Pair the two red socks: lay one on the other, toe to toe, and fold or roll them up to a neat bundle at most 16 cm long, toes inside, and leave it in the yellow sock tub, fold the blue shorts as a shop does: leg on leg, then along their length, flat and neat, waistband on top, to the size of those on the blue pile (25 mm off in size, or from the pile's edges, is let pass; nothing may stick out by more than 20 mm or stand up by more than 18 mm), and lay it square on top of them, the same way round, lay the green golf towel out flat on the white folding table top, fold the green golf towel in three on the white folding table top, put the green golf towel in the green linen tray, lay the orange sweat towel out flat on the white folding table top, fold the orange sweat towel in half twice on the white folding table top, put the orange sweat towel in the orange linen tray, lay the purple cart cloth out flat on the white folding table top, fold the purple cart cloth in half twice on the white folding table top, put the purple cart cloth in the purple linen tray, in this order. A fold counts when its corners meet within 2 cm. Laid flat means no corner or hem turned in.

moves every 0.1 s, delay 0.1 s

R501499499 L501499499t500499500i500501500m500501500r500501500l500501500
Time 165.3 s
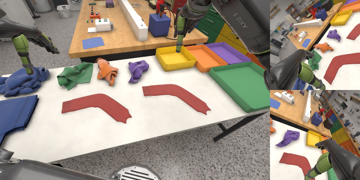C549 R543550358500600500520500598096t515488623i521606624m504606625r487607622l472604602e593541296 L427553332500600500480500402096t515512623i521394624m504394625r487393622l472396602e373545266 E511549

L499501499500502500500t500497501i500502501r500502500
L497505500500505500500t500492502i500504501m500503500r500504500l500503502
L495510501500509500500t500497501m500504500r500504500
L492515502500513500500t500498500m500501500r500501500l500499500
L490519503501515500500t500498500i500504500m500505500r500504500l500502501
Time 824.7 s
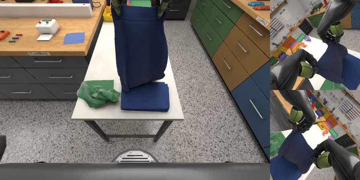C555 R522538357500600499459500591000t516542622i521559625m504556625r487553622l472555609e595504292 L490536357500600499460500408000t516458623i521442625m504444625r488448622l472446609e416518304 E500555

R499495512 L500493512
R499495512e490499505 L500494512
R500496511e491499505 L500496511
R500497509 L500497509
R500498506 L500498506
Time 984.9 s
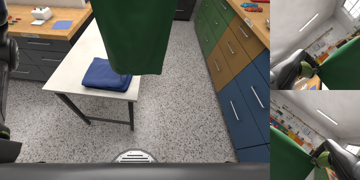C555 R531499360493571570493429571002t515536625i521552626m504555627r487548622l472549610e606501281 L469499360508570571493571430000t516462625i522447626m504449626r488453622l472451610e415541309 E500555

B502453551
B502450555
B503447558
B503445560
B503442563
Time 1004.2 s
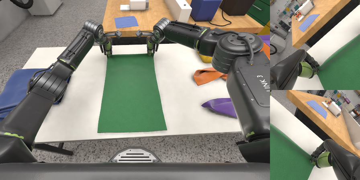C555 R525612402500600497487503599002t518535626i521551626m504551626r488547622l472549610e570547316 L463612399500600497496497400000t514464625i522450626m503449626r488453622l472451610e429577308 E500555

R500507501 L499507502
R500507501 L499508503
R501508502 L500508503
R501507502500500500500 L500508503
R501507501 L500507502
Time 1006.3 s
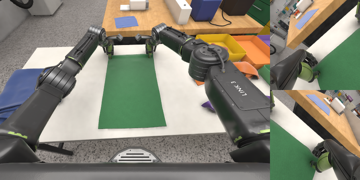C555 R525620409501600496487504599028t514525624i521570625m504567625r488565622l472567609e556557316 L463620406500600496496496400030t515476624i521431626m504431626r487434622l472431610e437574311 E500555

Rt500486498m500507500r500510500l501510500 L500499501t500514499i500494500r500492500l500492500
Rt500488499i500507500 Ll500493500
Rt500494500i500505500m500503500l500503500
Rt501502502i500504501 Lt500501500
Rt501507502i500504501 Lt500494502
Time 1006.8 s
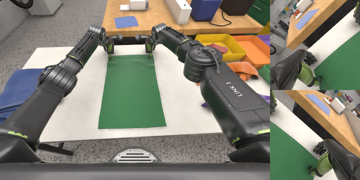C555 R525620410501600496487504599052t514509622i521576625m504576625r487576622l473579609e553558316 L463620407500600497496497400053t515492623i521424626m504424626r487424622l473421609e438573312 E500555

Rt501508502 Lt500492502
Rt501508501 Lt500492501
Lt500494500
Rt500505500 L500499499t499495500
R500500498i500501500
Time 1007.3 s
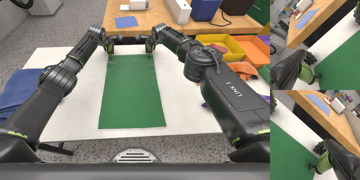C555 R525620410501600496487504599045t515517625i521578626m504577625r487576622l472579609e553558316 L463620407500600497496497400045t515484624i521424626m504424626r487424622l473421609e438573312 E500555

hold
Ri499500500
hold
R500498498i500499500 L500497499
R500495498t500501500 L500494499
R500490498 L500490498
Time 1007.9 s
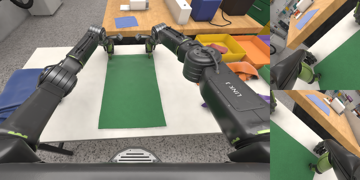C555 R525620410501600496487504599044t515519625i520578626m504577625r487576622l472579609e552558316 L463619407500600496496496400043t515481625i521424626m504424626r487424622l473421609e438573312 E500555

R500485497t500499500i500499500 L500486498t500501500
R500481497t500498500 L500483497t500502500
R501481497 L500481497
R500482497500500501500 L500482498
R500484497 L500484498e498490502
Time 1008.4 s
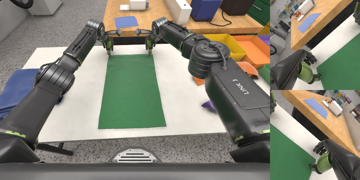C555 R525613410501600496487504599044t515518625i521577626m504577625r487576622l472579609e556553316 L463612407500600497496497400044t514482625i521424626m504424626r487424622l473421609e437571312 E500555

R501487497 L500488497e498492501
R500490497 L500491498
R500494497 L500494498
hold
hold
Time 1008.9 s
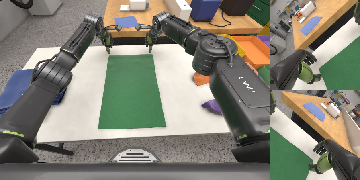C555 R524608409500600496487504599044t515518625i521577626m504577625r487576622l472579609e558551317 L463608406500600497496497400044t514483625i521424626m504424626r487424622l473421609e435569312 E500555

hold
hold
hold
R500498496
hold
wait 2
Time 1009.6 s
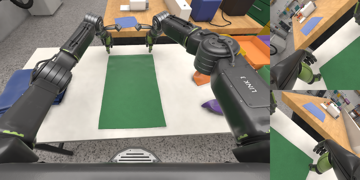C555 R524608409500600496487504599044t515518625i521577626m504577625r487576622l472579609e559550317 L463608406500600497496497400044t514483625i521424626m504424626r487424622l473421609e435569312 E500555

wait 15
R501502498501501500500 L501502499501500500500
R502506498i500499500m500499500 L501506499
R502509498501501500500 L501510499501499500500
R502511499501501500500l500499500 L502512499501499500500t501499500i500501500m500501500l500501500
R502513499501501500500 L502514500501499500500
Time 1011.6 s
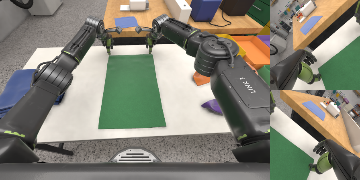C555 R525611409500600498488502599043t515518625i521576626m504576625r487576622l472579609e559552317 L463611407500600498497498400044t514483625i521424626m504424626r487424622l473421609e435571312 E500555

R501514499502501500500 L502514500502499500500
R502513499 L502512500502499500500
R502510499501501500500t500501500r500499500e494505499 L502510499501499500500
R501507498501502500500e494503500 L502507499501499500500
R501504498 L501505499
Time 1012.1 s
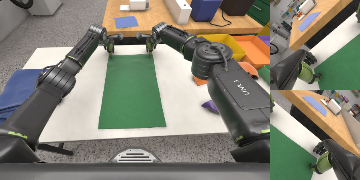C555 R526618410500600499490501600043t515518625i521576626m504576625r487576622l472578609e558555316 L464618407500600500498500400042t515482625i521424626m504425626r487424622l473422609e437574311 E500555

L500501499
R501500498
hold
hold
hold
R500500497 L500499498
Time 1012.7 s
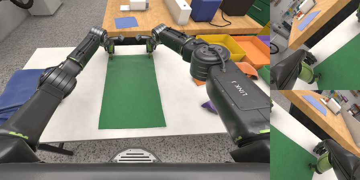C555 R526620410500600500491500600042t515518625i521576626m504576625r488576622l472578609e557556316 L464620408500600500499500400042t515482625i521424626m504425626r487424622l473422609e437575311 E500555

R500501497 L500500498
R501501498 L500501499
R501501498 L500502499
L501502498
R500501498t500499500 Lt499500500
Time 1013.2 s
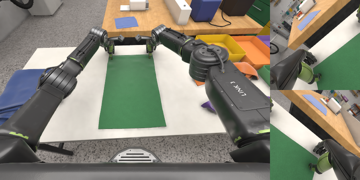C555 R526620410500600500491500600042t515519625i521576626m504576625r488576622l472578609e556557316 L464620408500600501499501400042t515482625i521424626m504425626r487424622l473422609e437575311 E500555

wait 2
R501501498
hold
Rt500502500i500496500m500496500r500497500l500497500 Lt500499500i500501500m500501500r500505500l500504500
R501501497t500504499i500497499m500499500r500495500l500494500 L500502498t501495499i500503499m500502499r500507500l500507500
R501501495t500504500i500495500m500496500l500496500 L500502496t500495500i500505500m500505500r500505500l500504500
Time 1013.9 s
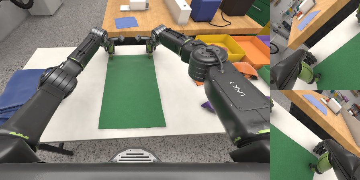C555 R526620410500600500491500600041t515519624i521575626m504575625r488575622l472577609e556557316 L464620408500600500499500400042t515482625i521425626m504425626r487424622l473423609e438575311 E500555

R501500495t500504500i500496500m500496500r500497500l500497500 L499501495i500505500m500505500r500503500l500503500
R501500496t500501500i500499500m500499500r500497500l500497500 L499501496t500496500m500505500r500504500l500504500
R501501496t501506499i500497499m500498500r500496500l500495500 L500502496t500496500i500505500m500505500
R501501495t500503500i500495500m500496500r500494500l500495500 L500502495t500496500i500505500m500505500r500506500l500505500
R501500495i500496500l501495500 L500501495t500496500i500505500m500505500l500504500
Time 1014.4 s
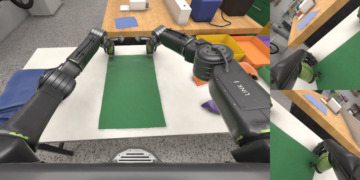C555 R526621409500600500491500600031t515524624i521570625m504571625r488569622l472571609e560556317 L464621407500600500499501400030t515476624i521431625m504431625r487432622l472430609e436576310 E500555

R501501495t500507501i500495500m500491500r500494500l501494500 L499501495t500496500i500505500m500505500r500505500l500505500
R501501495t500502501i500495500m500496500 L499502496t500496500i500505500m500505500l500504500
R501501495t500507500m500495500r500494500l500495500 L500502496t500492500i500505500m500505500r500505500l500506500
R501502495t500503500i500496500m500495500l500496500 L500502495t500497500i500505500m500505500
R501501495t500503500i500495500r500494500l500495500 L499502495t501496500i500506500m500505500r500506499l500506500
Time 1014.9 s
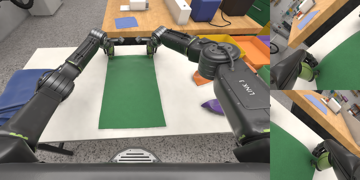C555 R526621407500600500491500600016t515532624i521562625m504563625r488561622l473563609e563555317 L464621405500600501499501400016t514469624i521439626m504439625r487439622l472437609e434578310 E500555

R501501496t500502500m500495500r500494500l500494500 L499502496t501496500i500506500m500505500r500506499l500506500
R501502496t500502501i500495500m500495500r500494500l500494500 L500502496i500506500m500506500r500506500l500506500
Rt500502501i500495500m500495500r500494500l500494500 Lt500497501i500506500m500506500r500505500l500506500
Rt500502501i500495500m500495500r500494500l500494500 Lt500496500i500507499m500506499r500505500l501506500
Rt500504501i500493500m500495500r500495499l500494500 Lt500495500i500508498m500507499r500505500
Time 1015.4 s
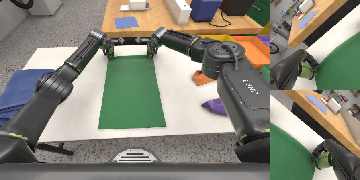C555 R526620406500600500491500600004t515537624i521557626m504556626r487552622l472554610e565554316 L464621403500600501499501400003t515464624i521445626m504447626r487447622l472446610e433579309 E500555

Rt500505500i500492499m500494500 Lt500493500i500505499r500504500
Rt500506499m500493499 Lt501493498i500507498m501503498
Rm500497498r500499500 Lt501487496i499511496m501505497
Rt501513496i499491497m500496497 Lt502481493i498514495m501507496l500501500
Rt501518494i499488496m501494497 Li498514495
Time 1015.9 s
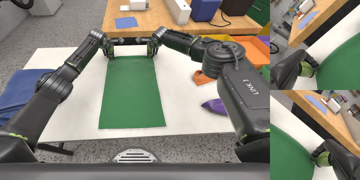C555 R526620406500600500491500600002t515537626i521554627m503553627r487547621l472548610e565554317 L464620404500600501499501400000t515463625i522447626m504449626r487453622l473451610e433579309 E500555

Rt501521493i499487495m501493497
Lm501507497
R500503498
Rt501520493
hold
L500503498
R500500498 L500499498
R500495497 L500495497
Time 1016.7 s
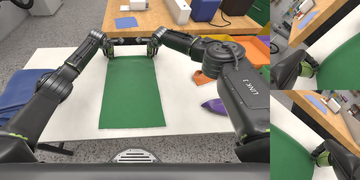C555 R526620406500600500491500600000t516538626i523554627m504553627r487547621l472548610e565554317 L464620404500600501499501400000t515463625i522448626m504449627r487453622l473451610e433579309 E500555

R499489496501499500500 L501488496
R499483495 L501481495
R500479493 L501478493501500500500
R500479491502500501500 L501479491502500500500
R501480490 L500481490
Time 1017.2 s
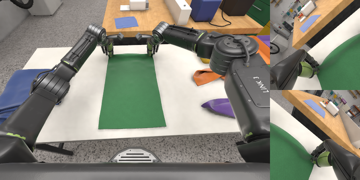C555 R526613404500600501490499600000t516538626i523554627m504553627r487547621l472548610e569549316 L464613401500600501499501400000t515463625i522448626m504449627r487453622l473451610e430578308 E500555

R501482488502500500500 L500482488502500500500
R500483485503500500500 L501483485502500500500
R501484483503500500500e516485495 L501484483502500500500
R501486483502500501500e514486495 L501486484502500500500
R501488484502500501500 L500489485502500500500
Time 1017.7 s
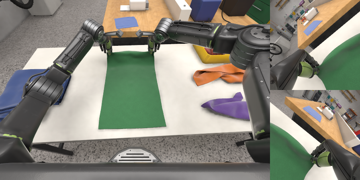C555 R526604397500600507490493599000t516538626i523554627m504553627r487547621l472548610e579542314 L465604394500600506499506400000t515463625i522448626m504449627r487453622l473451610e424580306 E500555

R501492487 L501493488502500500500
R501495491501500500500 L501495492
R500497495 L501497495501500500500
hold
hold
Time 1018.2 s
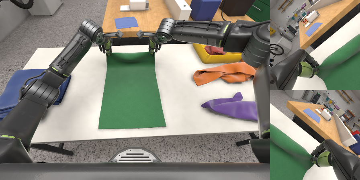C555 R526602392499600509491491599000t516538626i523554627m504553627r487547621l472548610e584538312 L465601390500600509499509400000t515463625i522448626m504449627r487453622l473451610e421581304 E500555

hold
hold
hold
R500499500
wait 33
L500498498
R501496494 L500495494
R502493489502500500500 L499493489501500500500
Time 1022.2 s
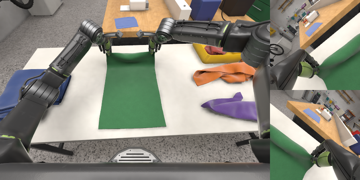C555 R526602392499600509490491599000t516538626i523554627m504553627r487547621l472548610e584538312 L465601390500600509499509400000t515463625i522448626m504449627r487453622l473451610e420581304 E500555

R502491483503500500500 L499491484503500500500
R502491479503500500500 L500490480503500500500
R502490477503500500500 L501490476503500500500
R502492475503500500500e515493491 L500492475504500500500
R502495474503500500500e514494491 L500496475504500500500e485506489
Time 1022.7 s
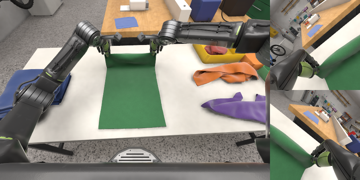C555 R527597384499599514491486599000t516538626i523554627m504553627r487547621l472548610e591535308 L465597381500599513499513401000t515463625i522448626m504449627r487453622l473451610e415584300 E500555

R502497474504500501500e514498492 L501498474504500499500
R501500474504500501500e513501493 L501500474504500500500
R501504473504500500500e511504494 L500503474503500500500
R501507474504500500500e510506495 L500506473503500500500
R501508474504500500500e509507496 L500507474504500500500
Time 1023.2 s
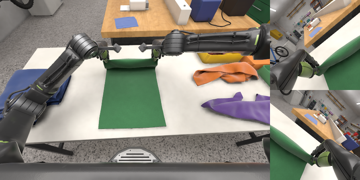C555 R528597370498598521491478597000t516538626i523554627m504553627r487547621l472548610e599534304 L465596368500598521499521402000t515463625i522448626m504449627r487453622l473451610e408588293 E500555

R500509475504500500500e507508497 L501509475504500500500
R500510476504500500500e507509497 L501511475504500500500
R500511477503500500500e505511498 L500512476504500500500
R499513477504500500500e503512500 L500512478504501500500
R500515479504500501500 L500515479504500500500
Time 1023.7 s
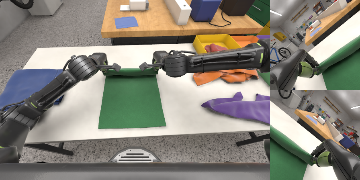C555 R528602358498596529491471595000t516539626i523554627m504553627r487547621l472548610e603539302 L465602355500596529500529404000t515463625i522447626m504449627r487453622l473451610e402593284 E500555

R500517480503500501500 L500517480503500500500
R501519481502500500500 L500519481502500500500
R501518483 L500518483
R500517486 L500517486
R500515489e498509502 L501515489
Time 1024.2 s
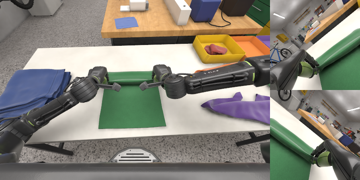C555 R528612347497594534491466594000t516539625i523554627m504553627r487547621l472548610e604548302 L465612345501594534499534406000t515463625i522447626m504449627r487453622l473451610e398598274 E500555

R500511492e498505501 L501511492e498504493
R500506494 L501507495
R500502497 L500502498
hold
hold
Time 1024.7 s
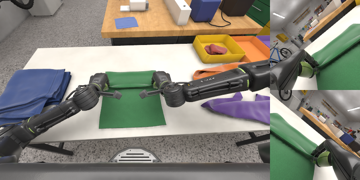C555 R528618344497594534491466594000t516539625i523554627m504553627r487547621l472548610e603551303 L466618341500594534499534406000t515463625i522447626m504449627r487453622l473451610e398600270 E500555

hold
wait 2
R501499499499500500500t500518493m500494496l500501500 L500499498499500500500t501482494i498513495l500499500
R501499498498500500500t500512495i498491497m500497497r500503500l500504500 L500498497498500500500t501487496i498508497m500503497r500497500l499496500
R500499497496500500500t499500498i498504499m500505498r500511501l498513501 L500498497496500500500t500499498i499497499m500494498r500492500l499490500
R500499495494500499500t499499499i498502498m501504499l500509500 L499498496494500500500t500500499i499497499r500490501l500492500
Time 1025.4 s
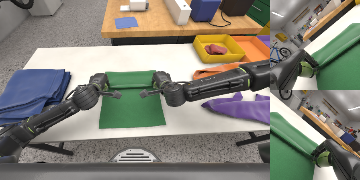C555 R528618343497595531491468594000t516538625i522555627m503553626r487548621l472551610e603551303 L465617340501595531499531405000t515463625i522446627m504448627r487451621l472449609e397600270 E500555

R501499495493500499500t499488499i499513499m501514500r500512500l500516500 L499498495493500501500t500511499i500486499m500487499r500487500l500487500
R500499495493499499500t499493500i500506499m501508501r500506499l501505499 L499498495493500501500t500506500i500493499m500493500r500493500l500494500
R501498496493500499500t500484500i500515499m500515500r500513499l499513500 L500498495493500500500t500515500i500484498m500486500r500485500l499486500
R500498495493500500500t500495500i500504500m500504500r500507500l501505499 L499498495493500500500t500505500i500496499m500496500r500493500l500493500
R500499495494500500500t500490500i500510500m500509500r500511500l501511500 L499498495494500500500t500511500i500490500m500489500r500490500l500487500
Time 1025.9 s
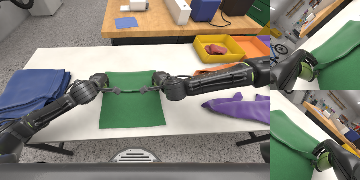C555 R529618341499598519490481598027t515526624i521568625m504568625r487565621l471568610e603548303 L465617338500598519499519402026t515473624i521432625m504433625r487434622l472433610e398599273 E500555

R501499496495500499500t500496500i500503500m500503500l501506500e498492501 L500499496495501500500t500504500i500497501m500495500r500495500l501494500
R501498497496500500500t500493500i500506500m500507500r500508500l500508500 L500499497496500500500t500507500i500494501m500493500r500492500l501492500
R500499498497500500500r500505500 L499499498497500500500
hold
Lm500499500
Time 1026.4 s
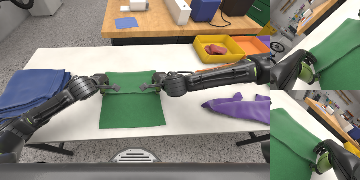C555 R529618339499599511490489599043t515518624i521575625m504576625r487576621l472578609e603545302 L465617336500599511499511401042t515482624i521425626m504424625r487424622l473422610e399598275 E500555

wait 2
R500496498 L501496498
R501493496 L501493497
R501490495 L501491495
R501488494 L501489494
R501486493 L501487494
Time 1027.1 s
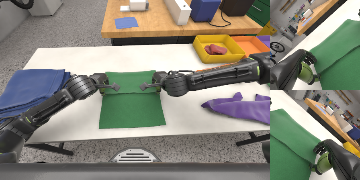C555 R529615338499599511490489599044t515517624i521576625m504577625r487576621l472579609e604543302 L465615335500599511499511401044t515483624i521424626m504424625r487423622l473421610e399597276 E500555

R500486494 L501486494
R500487494 L501488494
R501489495 L501490494500499500500
R501492496 L501492495
R500494497 L501494497
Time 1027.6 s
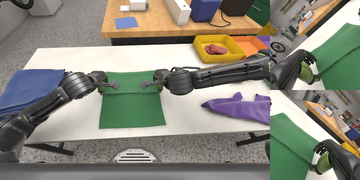C555 R529609335499599511490489599044t515517624i521576625m504577625r487576621l472579609e606540301 L465609332500599511499511401044t515483624i521424626m504424625r487423622l473421610e400597278 E500555

R500496498
hold
hold
B499500500
B491500500
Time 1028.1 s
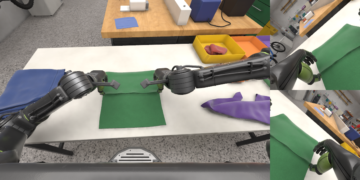C555 R529608334499599511490489599044t515517624i521576625m504577625r487576621l472579609e606540300 L466608332500599511500511401044t515483624i521424626m504424625r487423622l473421610e400596279 E500555

B476499500
B461498500
R500496493 B451498500
B448498499
B453498499
